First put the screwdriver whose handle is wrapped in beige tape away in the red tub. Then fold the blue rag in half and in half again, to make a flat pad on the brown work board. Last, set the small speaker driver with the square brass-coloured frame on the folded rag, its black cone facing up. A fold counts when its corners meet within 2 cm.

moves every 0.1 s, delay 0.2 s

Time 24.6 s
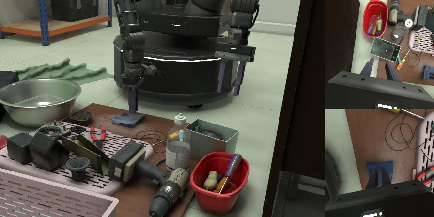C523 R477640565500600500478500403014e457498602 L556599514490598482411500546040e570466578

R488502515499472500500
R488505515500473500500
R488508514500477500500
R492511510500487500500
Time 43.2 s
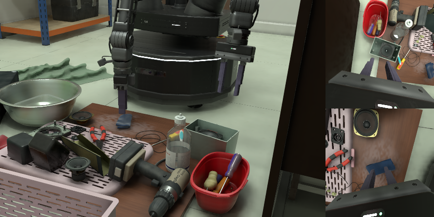C523 R469639561500600501506499600037e476496602 L556599514490598482411500546040e570466578

R504511499500502500540
R503512499500502500532
R502512501
R501511500
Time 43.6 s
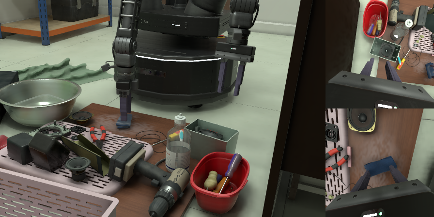C523 R471645561500600501510499600077e479502600 L556599514490598482411500546040e570466578

R500512500
R500511500
R500507501
hold
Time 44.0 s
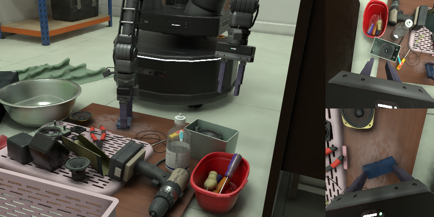C523 R471650561500600500510500600091e479507600 L556599514490598482411500546040e570466578

hold
R499487500
R496472500499501500500
R486461499499505500500
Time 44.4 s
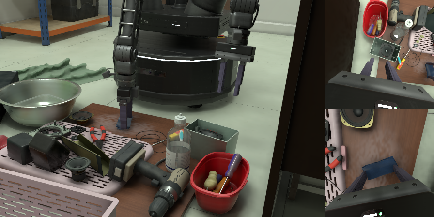C523 R471649561500600501510499599091e479507600 L556599514490598482411500546040e570466578

R474460500499510500500
R464465500499512500500
R456472500500511500500
R452482500500509500500
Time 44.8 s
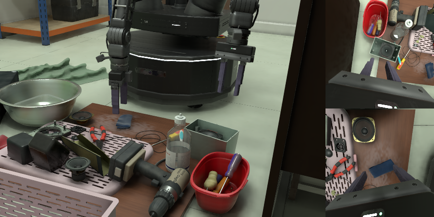C523 R461632561500600499522501597091e473491603 L556599514490598482411500546040e570466578

R450491500500507500500
R452497500500504500500
R458500501500502500500
R465501500500502500500
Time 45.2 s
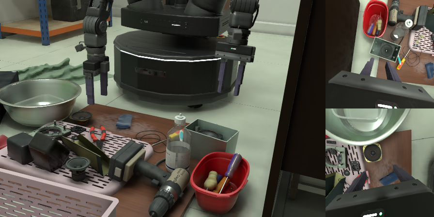C523 R442627561500600499532501595091e464488604 L556599514490598482411500546040e570466578

R472501500
R484500500
hold
hold
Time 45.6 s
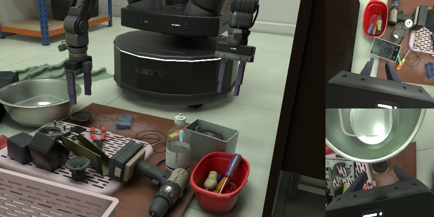C523 R428627562500600499534500594091e454490604 L556599514490598482411500546040e570466578

R500500501
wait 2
R501513500500502500500
R502526500500503500500
R502528500500502500500
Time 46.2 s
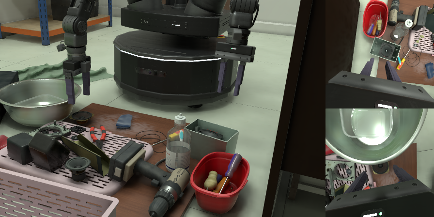C523 R427628562500600499535501594091e453493604 L556599514490598482411500546040e570466578

R502523500500502500500
R502519500500502500500
R502516500
R501514500499501500500
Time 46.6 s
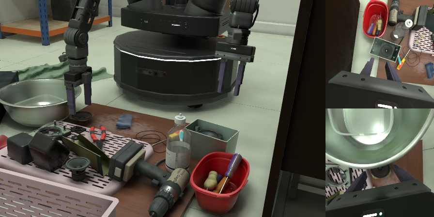C523 R428640562500600500538500592091e453502602 L556599514490598482411500546040e570466578

R501512500
R500506500500501500500
R500501500
hold
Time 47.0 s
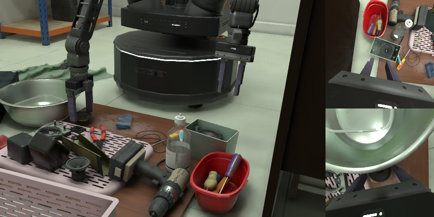C523 R429645562500600500539500592091e453506601 L556599514490598482411500546040e570466578

hold
R500499500499500500460
R500499500500500500460
R500500500500500500460
R500500500500500500460
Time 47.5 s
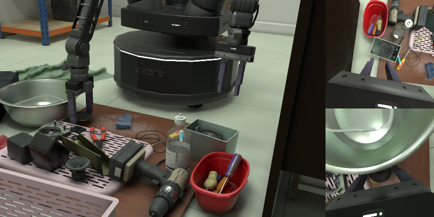C523 R429646562500600500540500592090e453507601 L556599514490598482411500546040e570466578

R500499501500500500460
R500499500500500500490
R500499500500500500490
R500499500500500500490
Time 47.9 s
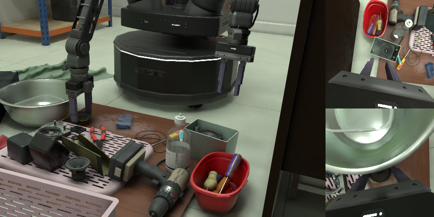C523 R429646562500600500540500592078e453507601 L556599514490598482411500546040e570466578

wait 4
R504487500
R511475500
R525472500
R538475501500500500500
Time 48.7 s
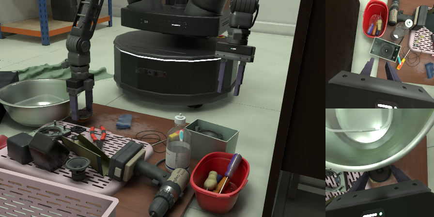C523 R430642562500600500540500592078e453505601 L556599514490598482411500546040e570466578

R545480500
R548487501
R549496501
R547503500
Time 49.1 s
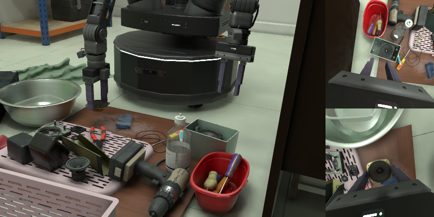C523 R447633562500600500540501592078e464493602 L556599514490598482411500546040e570466578

R539511500
R528518501
R515519501
R506517500
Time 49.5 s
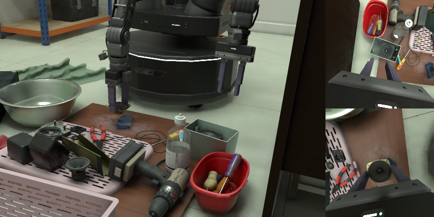C523 R466636561500600500540500592078e478494602 L556599514490598482411500546040e570466578

R501515499
R500512500
R500506500
R500501500
